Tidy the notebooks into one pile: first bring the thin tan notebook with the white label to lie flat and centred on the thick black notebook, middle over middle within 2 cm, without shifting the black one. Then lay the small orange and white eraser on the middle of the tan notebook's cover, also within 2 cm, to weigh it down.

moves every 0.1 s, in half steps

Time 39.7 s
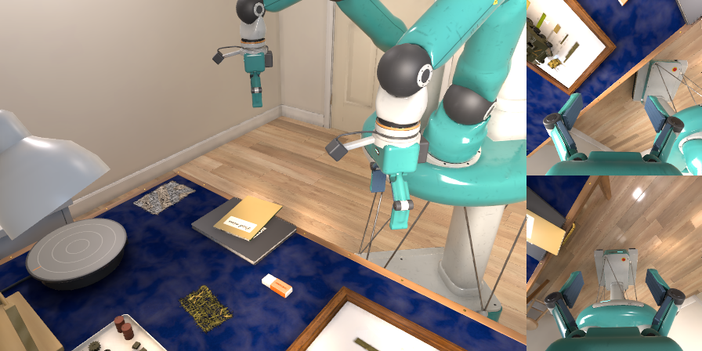C531 R489596511500600500494500600096e548530552 L546602389500600500494500600096e598516429

R500498500 L500498500500500500460
L497500507500502500460
L492502517500504500460
L480508536500506500500
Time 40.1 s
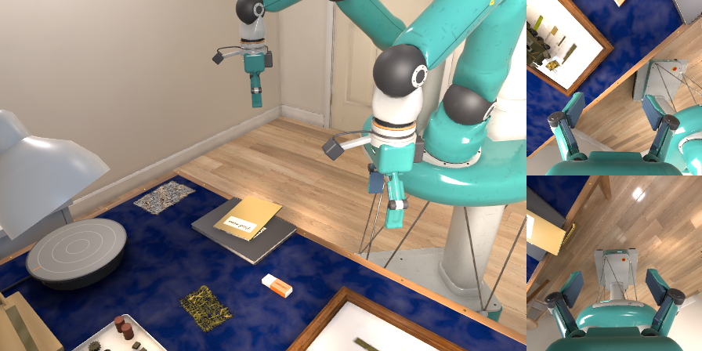C531 R489596511500600500494500600096e547531552 L544603391500600500496500600085e598516430

L468516555500512500460
L457524571500516500460
L449526581500518500460
L447526586500518500460
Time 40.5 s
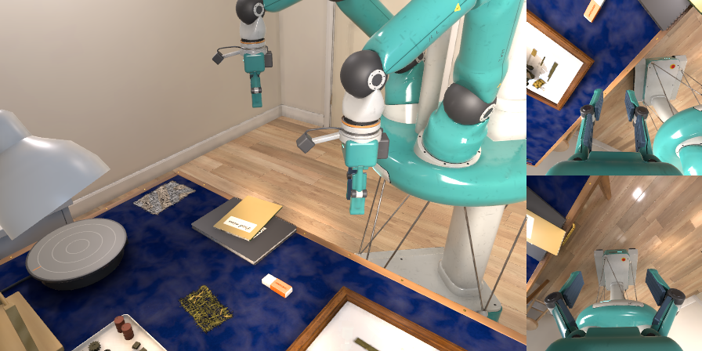C531 R489596511500600500494500600096e547531552 L534608406501600499507501600029e594516431

L448528588501518502463
L447528586501518502500
L447528586501518502500
L447528586501520502500
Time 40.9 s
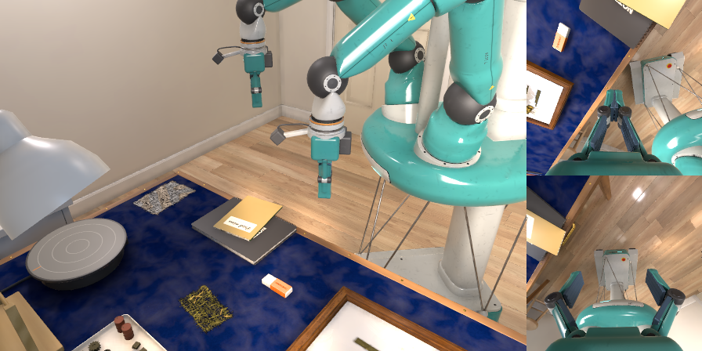C531 R489596511500600500494500600096e547531552 L523615425500600499521501598000e585518434

L448528588503520501500
R503496501 L447526586502518499500
L447526586500518500500
L447530586501518502500
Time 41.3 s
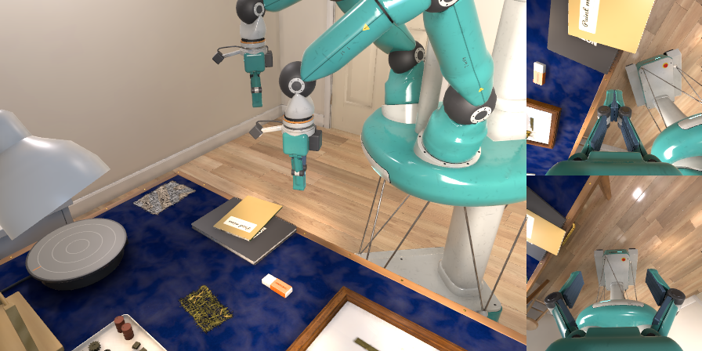C531 R489596511500600500494500600096e548530552 L511621443501600499534500594000e572522439

L449534585501518502500
L449538581501518502500
L450544580501518502500
L454548575501516502500
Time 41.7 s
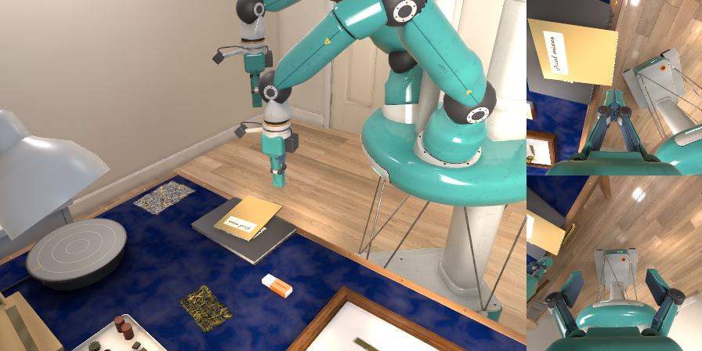C531 R489596511500600500494500600096e548530552 L500631461501600500546500589000e558528447

L461548566501514502500
L470538551501510502500
L480526533501506502500
L489512516
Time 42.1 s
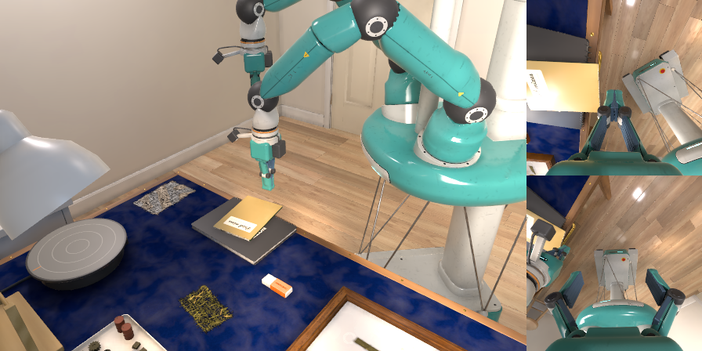C531 R489596511500600500494500600096e548530552 L494639470500600500552500586000e549536453

hold
hold
hold
hold
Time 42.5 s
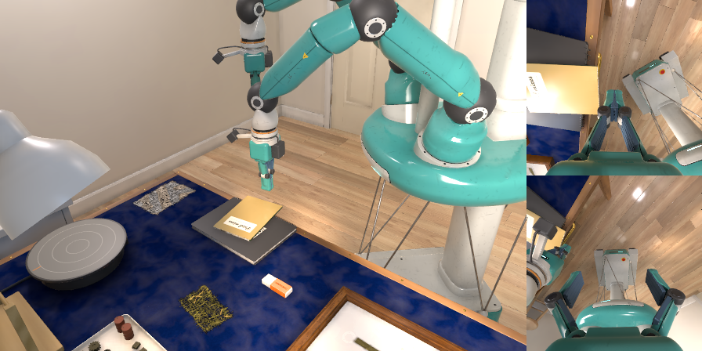C531 R489596511500600500494500600096e548530552 L494639471500600500552500586000e549536454

hold
L503494501
hold
hold
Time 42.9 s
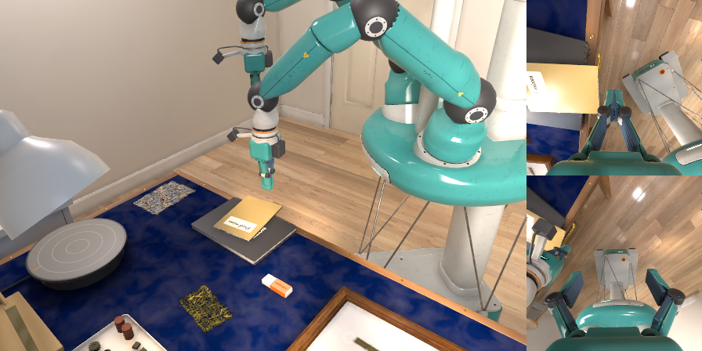C531 R489596511500600500494500600096e548530552 L494638471500600500552500586000e549536454

hold
L499504498
L497512495
L492520491
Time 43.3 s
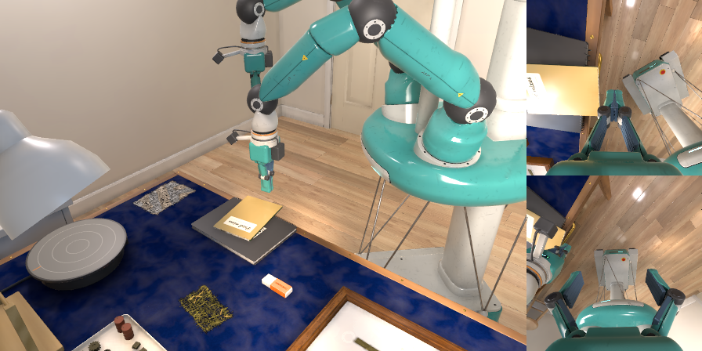C531 R489596511500600500494500600096e548530552 L494640470500600500552500586000e548537453

L490522487
L491516485500502500500
L491506482
L492498479500500500500
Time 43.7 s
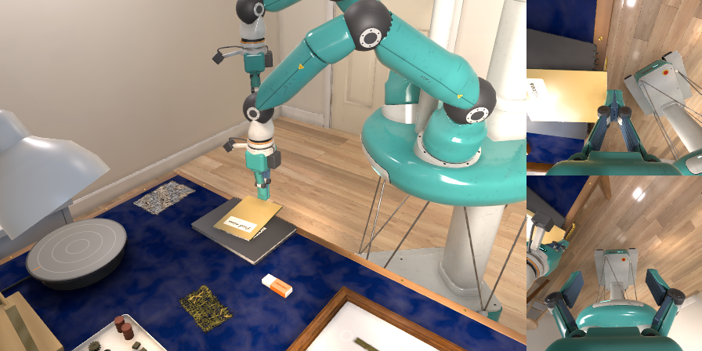C531 R489596511500600500494500600096e548530552 L491644466500600500552500585000e546540452

L494498478
L492498479
L493498481
L494498483
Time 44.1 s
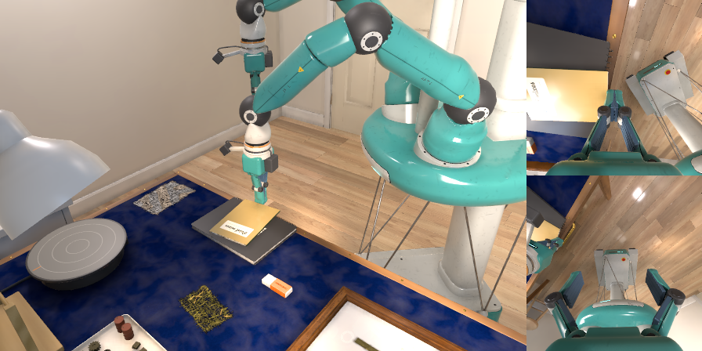C531 R489596511500600500494500600096e548530552 L490643462500600500552500585000e546541450

L495498484
hold
L501498497
hold
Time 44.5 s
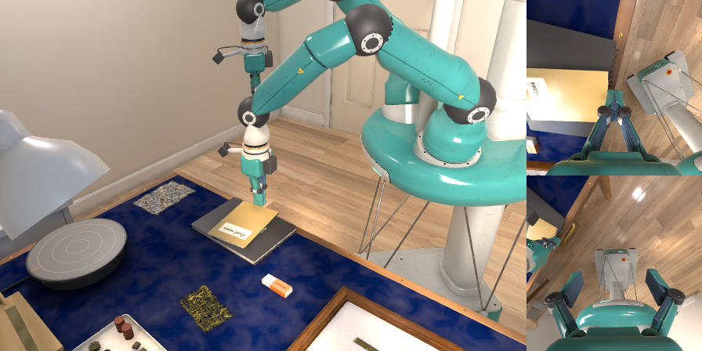C531 R489596511500600500494500600096e548530552 L489643461500600500552500585000e546542449

hold
L502488503
L505476504500500500540
L506456491500500500540
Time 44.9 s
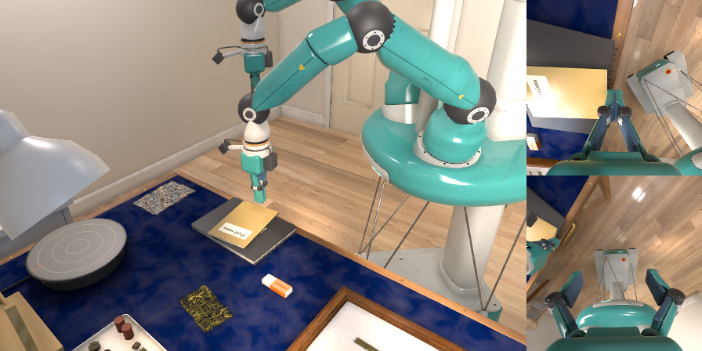C531 R489596511500600500494500600096e548530552 L490640461500600500552500585001e547541449

L506444471500502500540
L507458439500506500539
L512482413500508500500
L513496398500508500500
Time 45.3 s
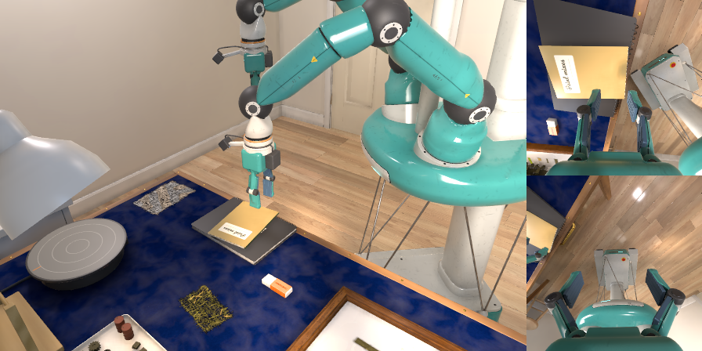C531 R489596511500600500494500600096e548530552 L491634447500600500556500583044e552537444

L513498396500508500500
L513496398500508500500
L516496399500508500500
L513498398498508501500
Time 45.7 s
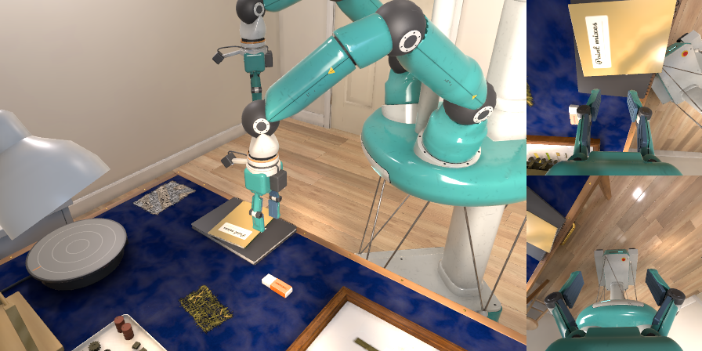C531 R489596511500600500494500600096e548530552 L494634425500600501561499579044e556539434

L513498398498508501500
L513498398499508498500
L514500400499508498500
L513512410498506501500
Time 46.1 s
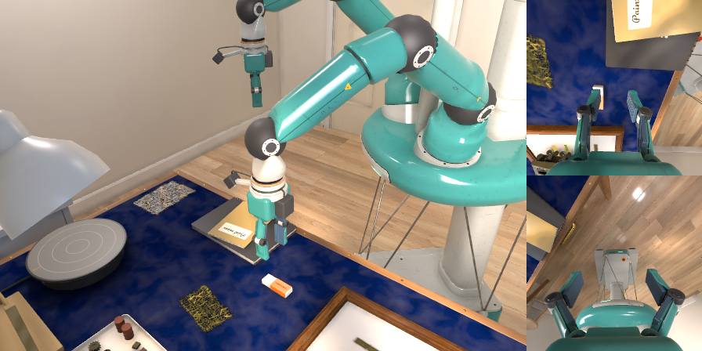C531 R489596511500600500494500600096e548530552 L497634403500600500565500576044e558544426

L511520423498504501500
L508520448
L505514469
L502508487
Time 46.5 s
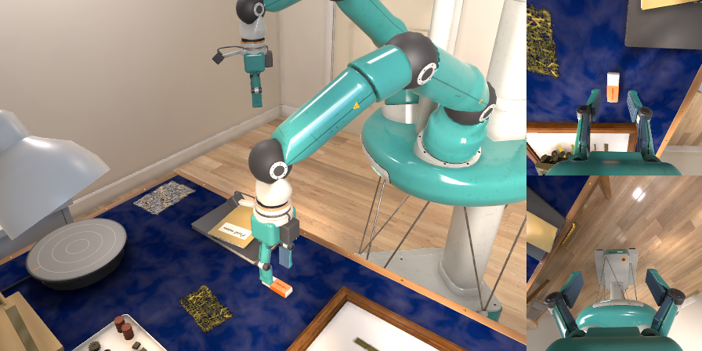C531 R489596511500600500494500600096e548530552 L498639393500600500566500575044e557549421

hold
hold
hold
L502504499
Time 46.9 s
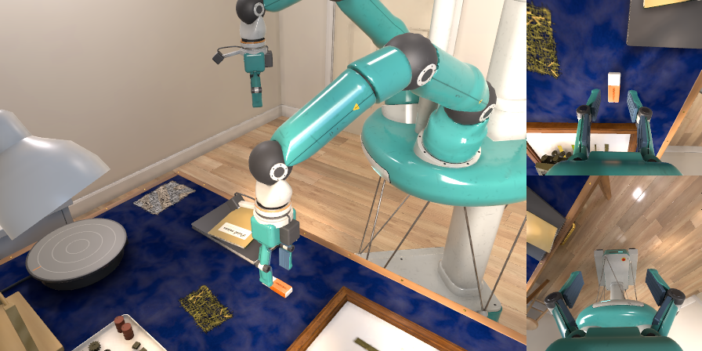C531 R489596511500600500494500600096e548530552 L498639393500600500566500575044e557550420

L502512499
L502522499
L500528500
L500526500
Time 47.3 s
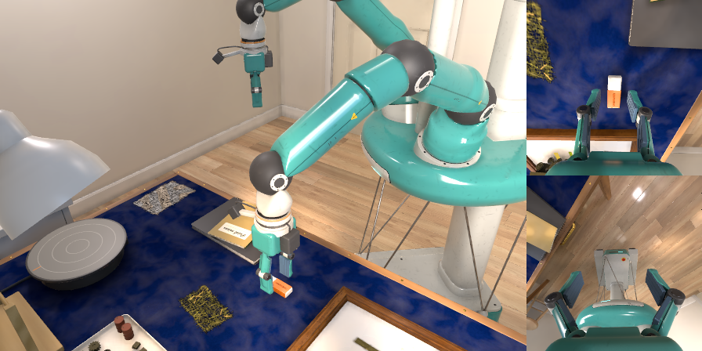C531 R489596511500600500494500600096e548530552 L498644393500600500566500575044e556552420

L502518499
hold
L501500502
hold
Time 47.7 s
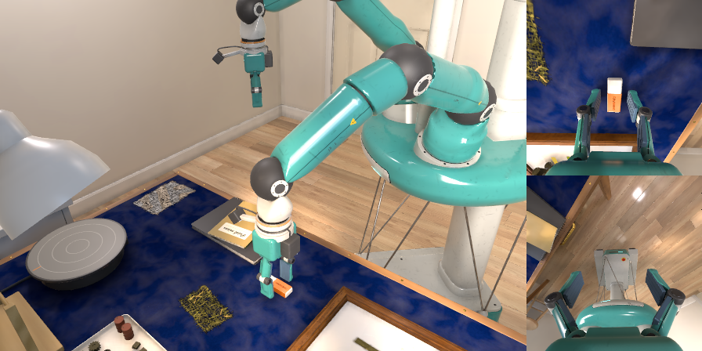C531 R489596511500600500494500600096e548530552 L498646393500600500566500575044e556554419

L501496502500502500460
L502496499500500500460
L500496500500500500460
hold
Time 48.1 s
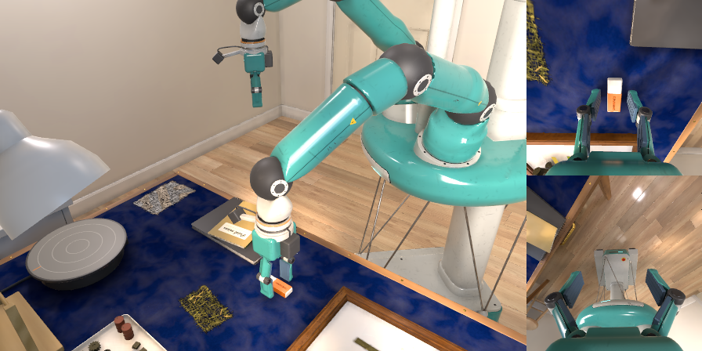C531 R489596511500600500494500600096e548530552 L498646393500600500567500575044e556554419

hold
hold
hold
L503498501500500500460
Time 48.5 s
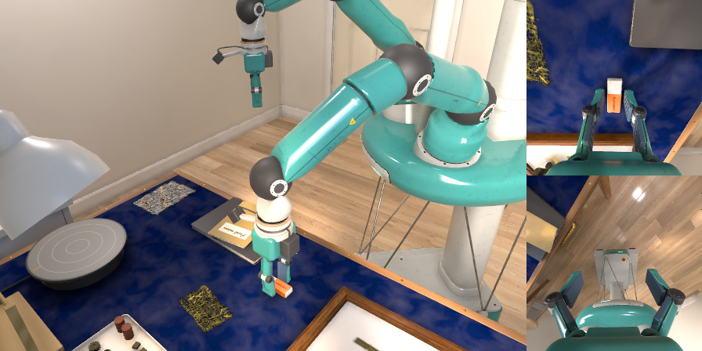C531 R489596511500600500494500600096e548530552 L498646393500600500567500575026e556554419

L502498499500500500467
hold
hold
hold
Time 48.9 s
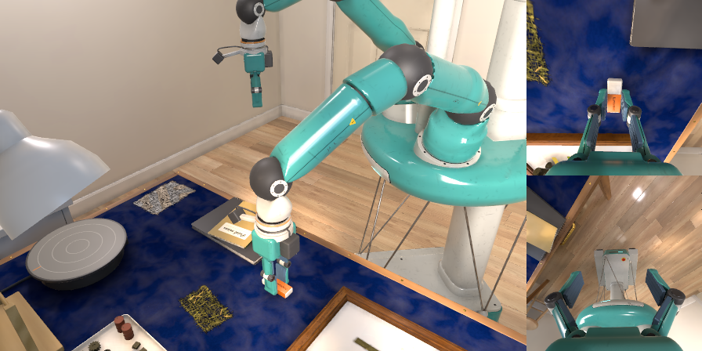C531 R489596511500600500494500600096e548530552 L498646393500600500567500575021e556554419

hold
hold
L501486502
L501472502
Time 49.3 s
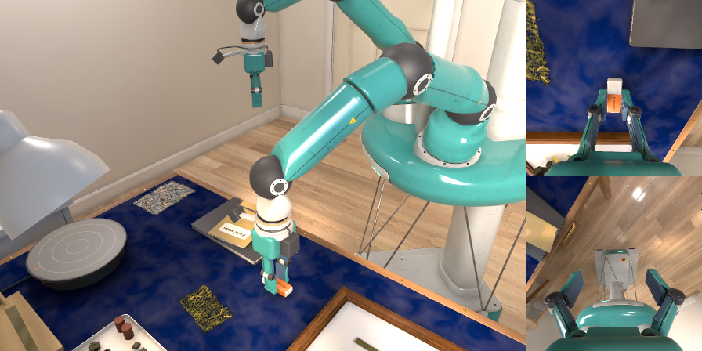C531 R489596511500600500494500600096e548530552 L498645393500600500567500575021e556553420

L500450504
L497436514
L486442539
L475462570
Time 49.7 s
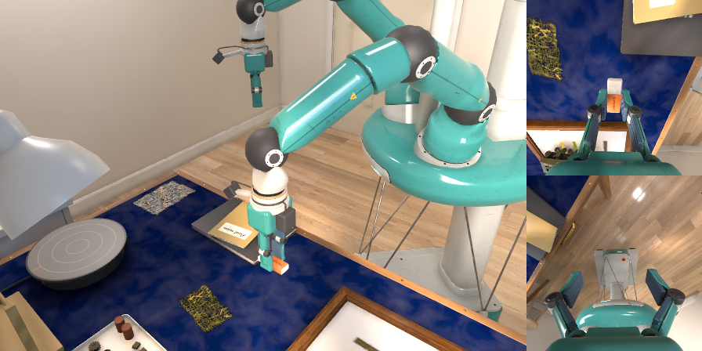C531 R489596511500600500494500600096e548530552 L496634399500600500567500575021e557547422

L469482587
L468492593
L468498593
L468498593
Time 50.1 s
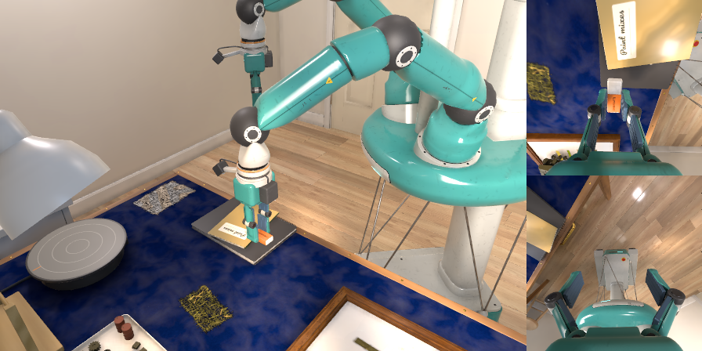C531 R489596511500600500494500600096e548530552 L489633418500600499567500575021e553544431

L466498594
L467500591
L472508581
L478518567
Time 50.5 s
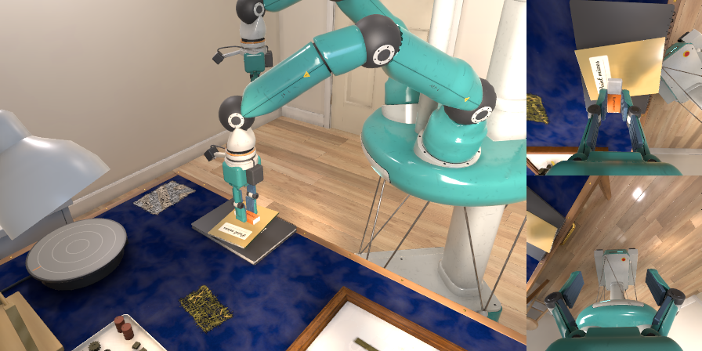C531 R489596511500600500494500600096e548530552 L482634436501600500567500575021e547545440

L485520544
L491518524
L496508509
L499500503501500502500
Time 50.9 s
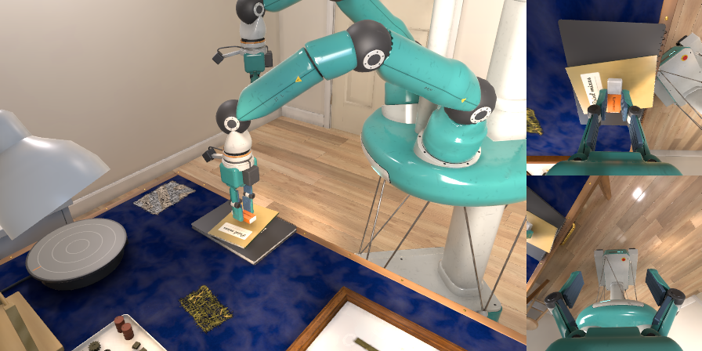C531 R489596511500600500494500600096e548530552 L480638441500600500567500575021e544548443

hold
hold
L502500499
L502506499
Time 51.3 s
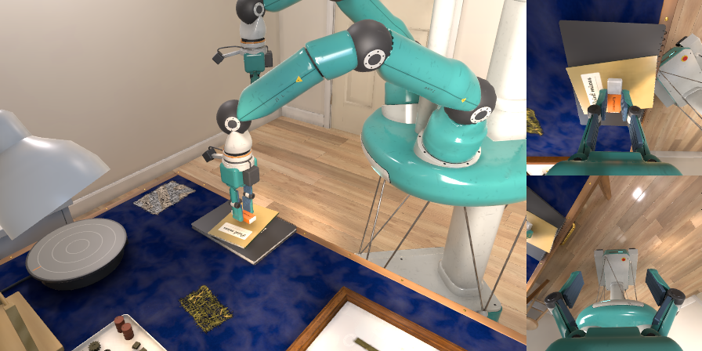C531 R489596511500600500494500600096e548530552 L480638441500600500567500575021e545548442

L503510501
L501512502
L501510502
L502508499
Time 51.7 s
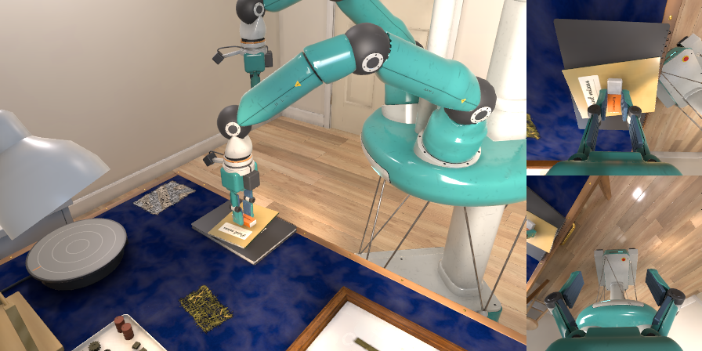C531 R489596511500600500494500600096e548530552 L480641441500600500567500575021e544549442

hold
hold
hold
L501496502500500500517
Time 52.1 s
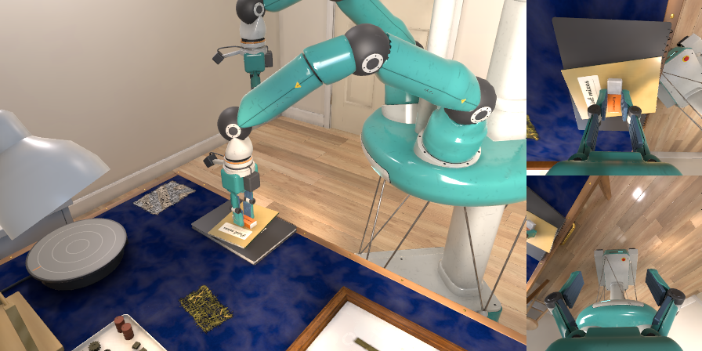C531 R489596511500600500494500600096e548530552 L480642441500600500567500575021e544549442

hold
hold
hold
hold
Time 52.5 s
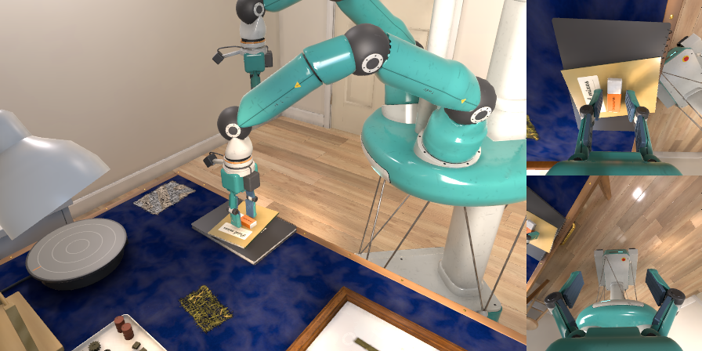C531 R489596511500600500494500600096e548530552 L480641441500600500567500575038e544549442

hold
L502496499500500500540
L502488499500500500540
L502474499500500500540
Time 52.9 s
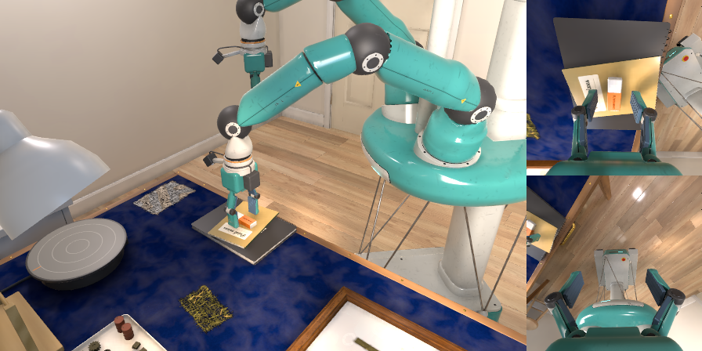C531 R489596511500600500494500600096e548530552 L480640441500600500567500575061e544549442

L503450498500500500540
L507430496500500500528
L516414488
L523410481
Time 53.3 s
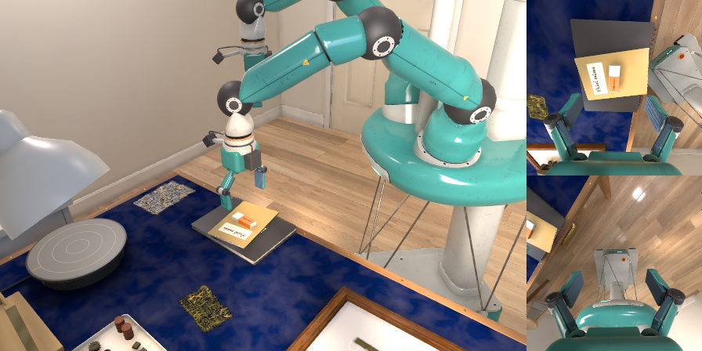C531 R489596511500600500494500600096e548530552 L482625439500600500567500575095e548542442

L528416476
L528430476
L521450480
L513468487
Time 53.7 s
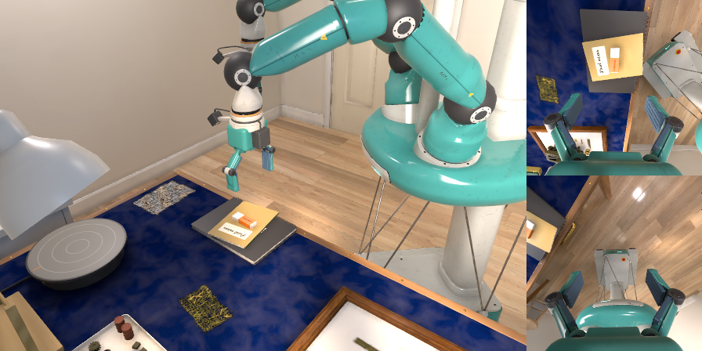C531 R489596511500600500494500600096e548530552 L487613435500600500567500575095e556534441

L509484495
hold
hold
hold
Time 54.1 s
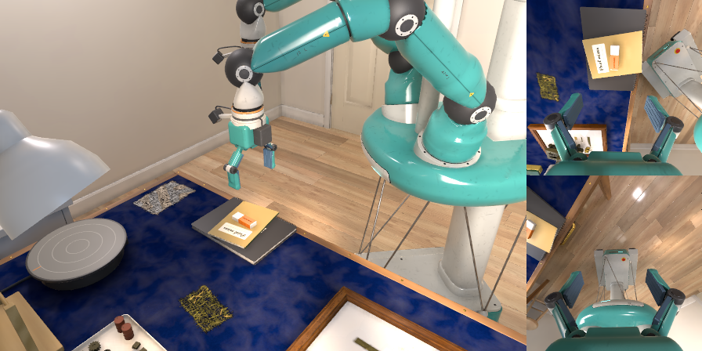C531 R489596511500600500494500600096e548530552 L488612435500600500567500575095e557533440

hold
hold
hold
hold
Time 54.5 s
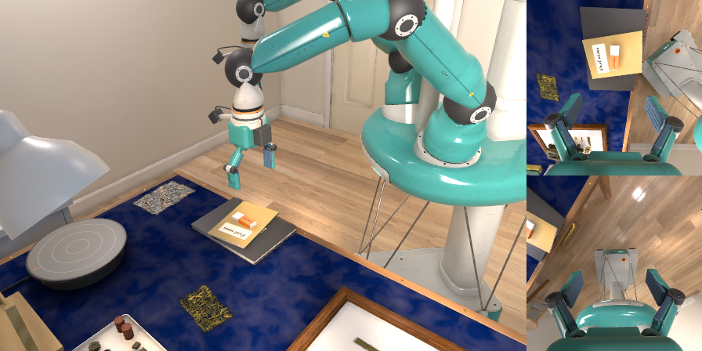C531 R489596511500600500494500600096e548530552 L488612435500600500567500575095e556533440

hold
hold
hold
hold
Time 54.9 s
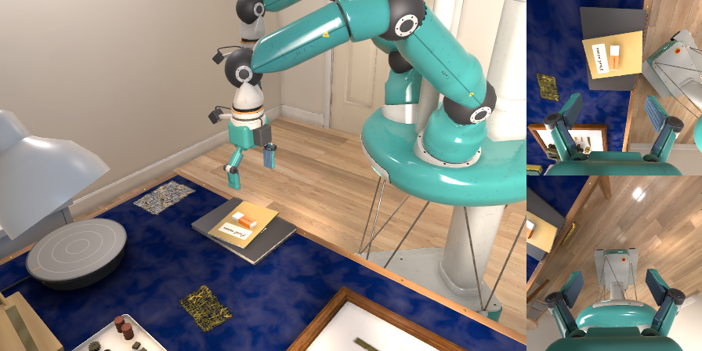C531 R489596511500600500494500600096e548530552 L488612435500600500567500575095e556533440

hold
hold
hold
hold
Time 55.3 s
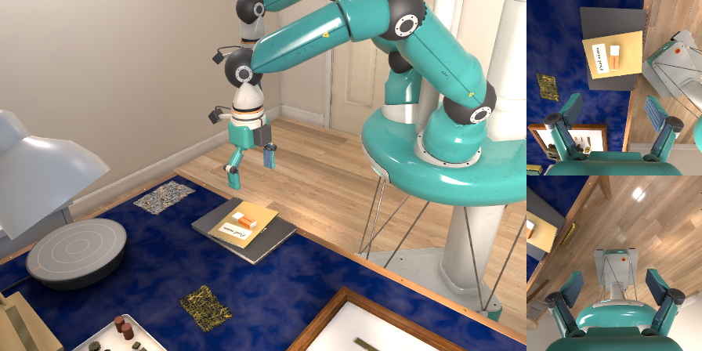C531 R489596511500600500494500600096e548530552 L488612435500600500567500575095e556533440

done
